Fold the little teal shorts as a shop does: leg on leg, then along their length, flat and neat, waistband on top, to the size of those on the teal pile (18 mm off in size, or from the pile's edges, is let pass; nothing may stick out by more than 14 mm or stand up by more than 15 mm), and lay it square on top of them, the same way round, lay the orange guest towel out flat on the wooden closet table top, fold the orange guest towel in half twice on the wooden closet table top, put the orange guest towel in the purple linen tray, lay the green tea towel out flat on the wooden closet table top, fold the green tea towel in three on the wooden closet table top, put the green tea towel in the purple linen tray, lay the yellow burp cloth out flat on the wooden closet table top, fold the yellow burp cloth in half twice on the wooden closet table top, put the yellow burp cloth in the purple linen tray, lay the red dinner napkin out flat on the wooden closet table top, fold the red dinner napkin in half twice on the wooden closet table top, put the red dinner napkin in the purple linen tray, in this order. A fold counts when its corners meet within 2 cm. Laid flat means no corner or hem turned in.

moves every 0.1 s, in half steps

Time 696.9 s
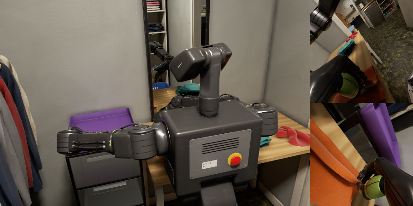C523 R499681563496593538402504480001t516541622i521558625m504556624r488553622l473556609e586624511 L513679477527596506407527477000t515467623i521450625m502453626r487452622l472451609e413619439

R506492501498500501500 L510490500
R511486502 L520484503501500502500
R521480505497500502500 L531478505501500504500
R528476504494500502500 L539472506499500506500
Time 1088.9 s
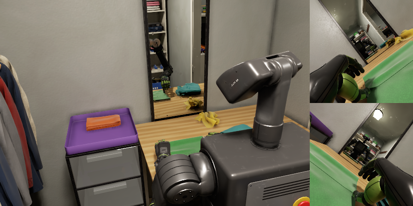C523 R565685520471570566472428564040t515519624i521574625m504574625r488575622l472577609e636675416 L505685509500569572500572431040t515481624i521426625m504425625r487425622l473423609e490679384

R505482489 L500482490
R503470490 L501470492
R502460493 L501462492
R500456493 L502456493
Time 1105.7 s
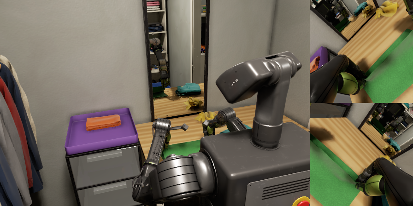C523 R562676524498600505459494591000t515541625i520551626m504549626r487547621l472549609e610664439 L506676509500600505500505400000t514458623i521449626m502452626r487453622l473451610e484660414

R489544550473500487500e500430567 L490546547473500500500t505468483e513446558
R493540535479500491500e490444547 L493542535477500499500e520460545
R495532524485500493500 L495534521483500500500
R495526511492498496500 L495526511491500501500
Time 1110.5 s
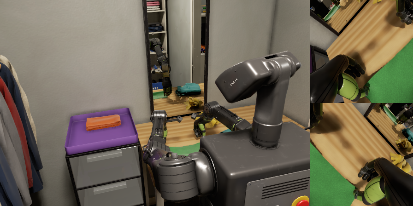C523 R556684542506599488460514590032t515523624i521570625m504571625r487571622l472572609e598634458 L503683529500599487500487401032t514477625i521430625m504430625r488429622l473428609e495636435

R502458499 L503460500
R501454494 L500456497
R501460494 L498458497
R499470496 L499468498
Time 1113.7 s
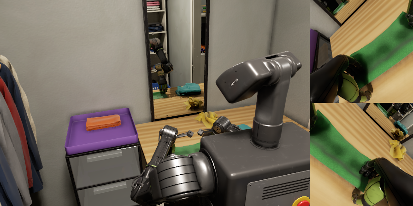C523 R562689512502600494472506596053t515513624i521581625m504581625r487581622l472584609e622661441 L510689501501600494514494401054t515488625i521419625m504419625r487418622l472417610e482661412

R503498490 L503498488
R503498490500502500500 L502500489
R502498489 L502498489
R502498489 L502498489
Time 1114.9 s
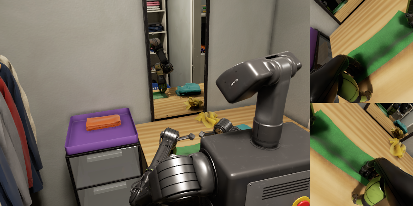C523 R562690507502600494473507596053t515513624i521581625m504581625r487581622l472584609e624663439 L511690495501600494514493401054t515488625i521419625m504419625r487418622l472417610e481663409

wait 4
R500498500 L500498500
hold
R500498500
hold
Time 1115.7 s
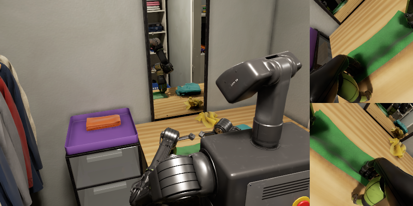C523 R562690508502600494473507596053t515513624i521581625m504581625r487581622l472584609e623663439 L511690496501600494514493401054t515488625i521419625m504419625r487418622l472417610e482663409

hold
R500490500 L500490500
R498484501 L498482501
R500476503 L500476503
R500474503500498500500t500497500i500503500m500503500r500503500l500503500 L500474503t500503500i500497500m500497500r500497500l500497500
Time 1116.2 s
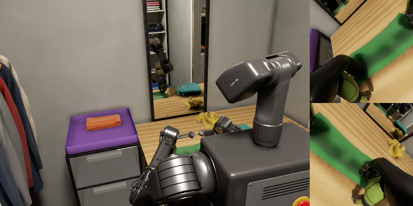C523 R562687508502600494473507596053t515513624i521581625m504581625r487581622l472584609e623662440 L511687496501600494514494401054t515488625i521419625m504419625r487418622l472417610e481662410

R500476500500496500500 L500476500500502500500
R500482500500492500500t500495500i500505500m500505500r500505500l500504500 L500482497501506502500t500505500i500495500m500494500r500495500l500495500
R500488497503488500500t500493500i500506500m500506500r500506500l501504499 L500488497503512500500t500506500i500494500m500494500r500494500l500495499
R501490494504486502500t500495500l500503499 L500490497503514500500m500495500l501498500
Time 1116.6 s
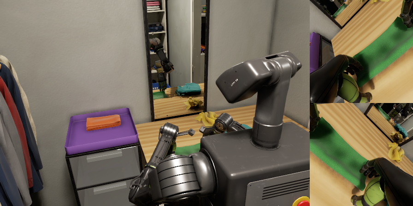C523 R562683509502600494467506594064t514508624i521586625m504586625r487587622l472589609e624661442 L511683497501600494509494401064t515493625i521413625m504413625r487413622l472411609e480661411

R503492490503484500500t501491500i500508500m500508500r500508500l500507498 L501492494503516500500t500508500i500492500m500492500r500492500l500494498
R503492490503484500500t501495500i500505500m500505500r500505500l500505499 L502492493503516500500m500494500
R502494489503484500500t500490500i500510500m500510500r500510500l500508497 L504494492503516500500t500510500i500491500m500490500r500491500l500492497
R503496490501484502500t500495500i500505500m500505500r500505500l500504498 L504496492503516500500m500494500l500494497
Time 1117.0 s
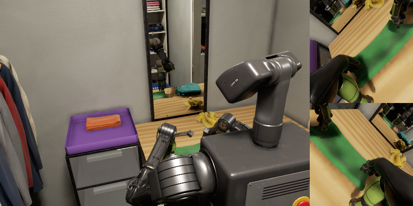C523 R562682507502600497456504590081t515499624i521595626m504595625r487595622l472595607e627661441 L512682496500600496497496400082t515502625i521404626m504405625r487404622l473405607e478661410

R503498490501486502500t500492500i500505501m500508500r500508500l500506497 L503498490502512499500t500507499m500493500r500493500l500494497
R503498490501490502500i500504500 L503498490502508499500i500496500
hold
hold
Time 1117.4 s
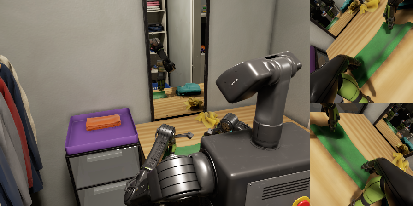C523 R563682506501600498450503586096t515491624i521602625m504602625r487603622l472601604e629661440 L512682494500600498491498400096t515509624i521397625m504398625r487397622l473400605e477661409

Ll499498499
hold
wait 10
R500506497 L500506497
R500516497 L500516497
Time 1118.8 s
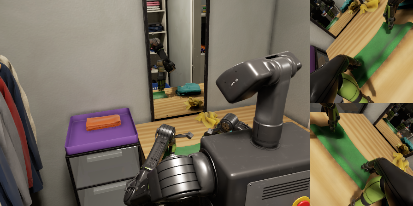C523 R563683506501600498450503586096t515491624i521603625m504602625r487603622l472601604e629661440 L512683494500600498491498400096t515509624i521397625m504398625r487397622l472399604e477661408

R500528497 L500526497
R499532498 L499530498
R499528498 L499528498
R502522499 L500522497
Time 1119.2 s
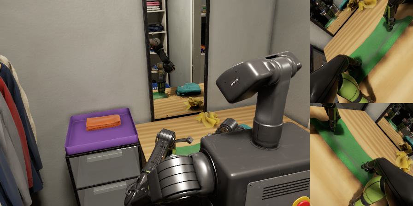C523 R563689505501600497450503586096t515491624i521603625m504603625r487603622l472601604e629663438 L512689494500600497491497400096t515509624i521397625m504398625r487397622l472399604e477663406

R502512496 L501512494
R501504492 L501504492
R503498480 L503500480
R506498468 L506500468
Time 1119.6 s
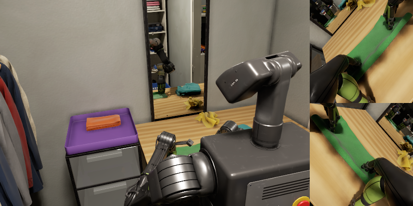C523 R563691504501600498450503586096t515491624i521603625m504603625r487603622l472601604e630664436 L512691493500600498491498400096t515509624i521397625m504398625r487397622l472399604e477664404

R508498467 L507500465
R509498469 L506498468500502500500
R508500470 L506498471
R505498469 L504496472
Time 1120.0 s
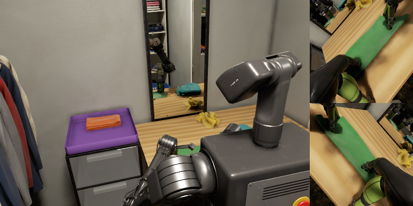C523 R565691497501600498450502586096t515491624i521603625m504603625r487603622l472601604e633667433 L514691486500600498490498401096t515509624i521397625m504398625r487397622l472399604e475666400

R504498468 L505498469
R504498468m501499500 L506498471
R505500469503500500500 L508498470502500499500
R506502471507500502500t500501501i500501500m501500500r500497500l500498501 L508500470506500498500t500498501i500499500r500503500l500501501
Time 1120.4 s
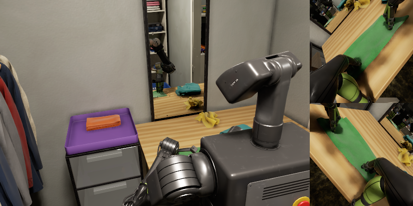C523 R566691491501600499450502586096t515491624i521603625m504603625r487603622l472601604e636668429 L515691480500600498490498401096t515509624i521397625m504398625r487397622l472399604e474668395

R506508468514500509500t500501500i500499500m500499500r500499500l499500500 L506508468516500498500t500499500i500501500r500501500l500499500
R508512467523500515500i500498500m500498500r500499500 L505514469528500497500i500502500m500502500r500501500l499500500e482516431
R508514467527500517500t500505501i499500500m500499500r500497500l500498501e548516433 L506516468533500498500t500495501m500501500r500503500l500502501
R508514470529500516500t500502500i500501499m500498500r500499500l501500500 L506516468533500498500t500498500i500499499m500502500r500501500l500501500
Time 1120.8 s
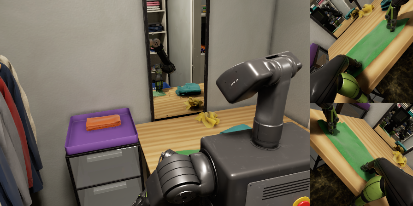C523 R567693485492599514451484585092t515493624i521599626m504601625r487601622l472601604e644672417 L516693474501599516490516402092t515507624i521402626m504399625r487399622l472401605e471671382

R506516471529500516500t500503501i500503499m500499500r500497500l500497501 L506516471534500495500t500496501r500503500l500501501
R504516472529500516500t500506502i500499500m500498500l500498501 L504516472534500495500t501489502i500501500m500503500
R504516472530500518500t500500499i500501499r501500500l499500500 L504516472533500498500t501500500i500498499m500502500r500500499l500498499
R506516474530500518500t500499499i500501499m500498500r501500500l500501500 L506516474533500498500t500502499i500498499m500502500r500500499
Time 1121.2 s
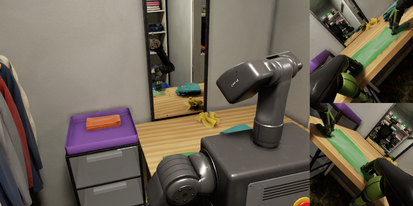C523 R567697480480592535454460579085t515499626i521597627m504600625r487598622l472598605e650675400 L517696469504592540491540409081t515498626i521404627m504401625r487402622l472402606e472674364

R504516475529500516500 L507516475534500495500i500497498r500499500
R503516478529500516500t500500499m500498500r500498500 L505514476534500495500t500501499m500502500r500501500l500501501
R502514479530500518500l500498501 L505514479535500497500
R502514479527500517500i500505498m499500500r499497500l500497501 L506514481533500498500i500495498m500501500r500503500l500503501
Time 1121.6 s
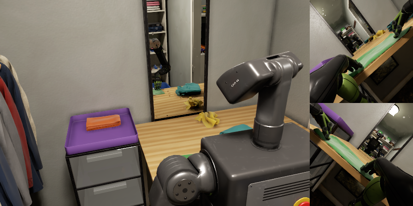C523 R568699475469578554460438568084t515497624i521596627m504598625r488597622l472599605e647677381 L519699465507578562492562422084t515503625i521405627m504403625r487402621l473403606e483677347

R501512482522500513500t500506501i500504499m500498500r499497500l500497502 L505512484526500498500t500492501i500497499m500502500r500503500
R502510489517502510500t500500501m500499500r499500500l501500500 L503510488519500499500t499500500i500495498m500501500r500501500l499498499
R501506494t500499500i501503498r500501500l500501500 L501506494t500501500i500496498r500499500
hold
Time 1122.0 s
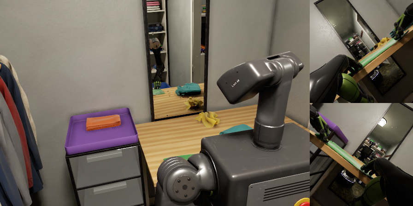C523 R568701472464569563466427560084t515498625i521598627m504596625r487596622l473597606e637678367 L520700462508569572493573432082t515501625i520404627m504404625r487404621l473406607e498678338

R500500503500500500500i500502499 Li501496498
Li501496498
hold
Rt500504500i500507498m500499500r500499500l500499500 L500500500t500496501i500494499m500501500
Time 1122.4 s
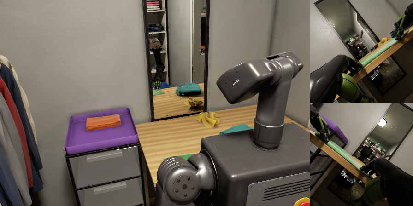C523 R568701473464569563466427559084t515497624i521595627m504597625r487596622l472596606e637678367 L519700462507569572493573432083t515502625i521404627m504404625r487403621l473405607e498678338

Rt500511501i500503499m500497500 Lt500487501i500499500m500503500
R500500503t500517501i500499500m500495500r500498500 Lt500479501i500504501m500506500
Rt500496500i500501499m500501500r500501500l499504498 Lt500480500i500508502
R500502503i501503498 Lt500512498i500498498m500497500
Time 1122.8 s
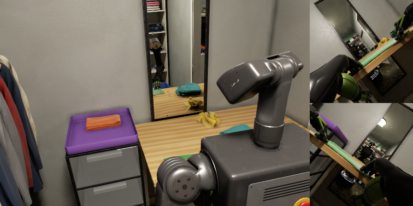C523 R568701473464568563466427559070t515509625i520594627m504594625r487595622l473592608e637678367 L519700462507569572493573432061t515483626i521406628m504409625r487403621l473405607e498678338

Ri501505497 Li500494498
Ri501505497 Lm500495500
Ri501505496 Li500495498
Ri500500499
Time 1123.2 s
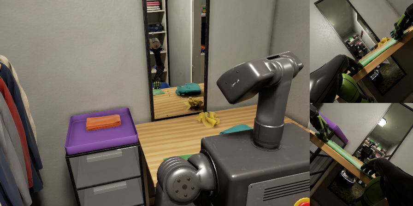C523 R568701473464569563466427559085t515498625i521599624m504596625r487597622l473594608e637678367 L519700462507569572493573432082t515502624i521405627m504404625r487403621l473405607e498678338

Ri500497501 Li500496498
R500494497499500498500 L502494499i500499498
R501486494496502498500 L502486496497498500500
R500476493495502496500 L502478493493496500500
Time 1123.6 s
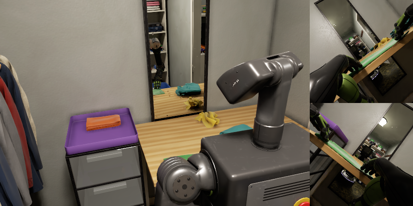C523 R568700472465570562466428561084t515498625i521596625m504596625r487597622l473594607e638678367 L520699462507569572493572431083t515502624i521405626m504404625r487403621l473404607e497678338

R500468493492504496500t500501500i500499500m500499500r500499500l499503499 L501470494491496501500t500499500i500498499m500501500r500501500l500499500
R500464497489506495500t500503500i500498500 L499464498488496501500i500501500
R500462503485506493500t500501500i500499500l500499500e535496548 L500462503483494500500t500496500i500502500m500502500r500503500l500502501e442494533
R498460514480506490500t500501500i500499500m500499500r500496500l500498501e534500574 L497460512476492501500t500494501m500501500r500504500
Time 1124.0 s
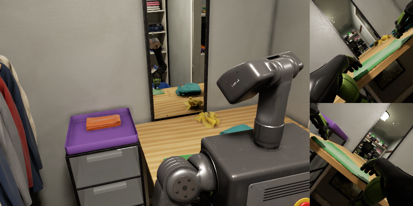C523 R568693471470576558465435567080t515500625i521595625m504596625r487596622l472595607e645677373 L520692461504576565496565424081t515501624i521405625m504405625r487404621l473404607e488677341

R497458522473508487500t500507501i500496501m500497500r500493500l500496502 L495456524470492500500t500497500m500501500r500502500l500501501
R494458532469508485500t500504500i500495500m500495500r500495500 L493458535468492501500t500496500i500505500m500505500r500505500l500504501
R491460539469508485500m500495500r500495500l500497501 L491462541467492502500t500496500r500506500l500505502
R492470543469508485500t500501499i500497499m500495500r500496500l500496501 L490472544466492500500t500495500i500505500m500505500r500506500l499504501
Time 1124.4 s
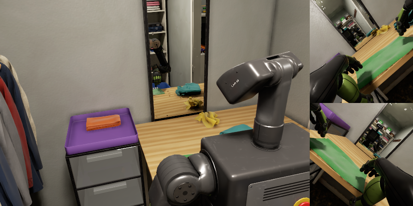C523 R567685477481589542464453581071t515504625i521590626m504591625r487589622l472591609e643679394 L518684467500588547501547412071t515495624i521410625m504409625r488410621l473411609e480678361

R491480546471508487500t500502500i500496500m500495500r500495500l500495501 L490480547467492499500t500495500i500505500m500505500r500506500l499503500
R489490555469510488500t500503500i500495500m500495500r500496500l500496500 L485490561467490499500t500496500i500505500m500505500
R488500568469510488500t500504500i500494500m500495500r500495500l500495500 L480496574467490499500t500496500i500505500m500505500r500505500l500504500
R487504581470510490500i500495500m500495500r500496500 L475500585468490496500t500496500i500505500m500505500r500504500
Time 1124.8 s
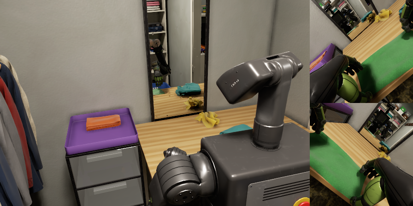C523 R565683488492597522467477591063t515507625i521584625m504585625r487584622l473585609e631677414 L515682479499597523507523403060t515490624i521416625m504415625r488416621l472415609e483676385

R489502587470510490500t500506500i500495500m500495500r500495500l500496500 L475502590468490496500t500499500i500501500m500501500r500504500l500504500
R489502577469510491500t500504500i500495500m500495500r500496500l500497500e454452593 L479502580468492496500t500489499i500505499m500503499r500504500l500503500e507450604
R492502560470510490500t500504500i500496500m500495500e469446587 L484502563470492497500t500496500i500505500m500505500l500503500e495442591
R496504535480506493500t500504500m500497500l500499500e486458559 L490506537479492498500e495458558
